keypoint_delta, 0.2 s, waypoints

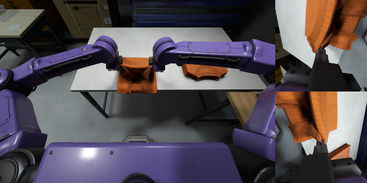R 98 425 407, 0 87 49, 0 -49 87, 4. L -117 426 415, 0 87 49, -1 49 -87, 3. Base. Head 0 60. Camera 588, 0 87 50, 100 0 0

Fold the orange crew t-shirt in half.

R503526489500506487500513481 L504526489500504489500511482 B500500500
